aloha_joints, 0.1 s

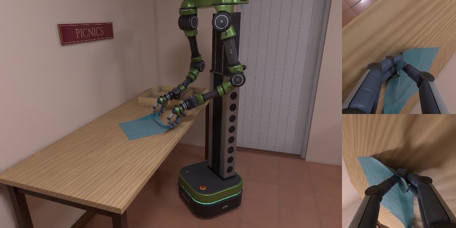R joints -25 -26 91 -109 -27 -60, 418 -154 38, 59 1 -81, -81 5 -59, 0, tips 0 -5 147, 12 4 147, -12 7 148. L joints -36 -23 89 -98 -38 -67, 416 118 37, 59 0 -81, 81 6 59, 0, tips 0 6 145, 12 -2 147, -12 -4 148. Torso joints 788. Base. Camera 1088 1643 726, -38 -86 -34, -91 42 -3
[-0.631, -0.410, 1.560, -1.719, -0.656, -1.165, 0.00, 0.000, 0.006, 0.145, 0.012, -0.002, 0.147, -0.012, -0.004, 0.148, -0.435, -0.452, 1.586, -1.901, -0.474, -1.048, 0.00, 0.000, -0.005, 0.147, 0.012, 0.004, 0.147, -0.012, 0.007, 0.148, 0.788, 0.000, 0.000, 0.000]

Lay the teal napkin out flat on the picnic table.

[-0.632, -0.408, 1.558, -1.718, -0.657, -1.166, 0.00, 0.000, -0.011, 0.137, 0.012, 0.011, 0.141, -0.012, 0.010, 0.141, -0.432, -0.452, 1.584, -1.906, -0.472, -1.044, 0.00, 0.000, 0.012, 0.137, 0.012, -0.010, 0.140, -0.012, -0.008, 0.141, 0.788, 0.000, 0.000, 0.000]
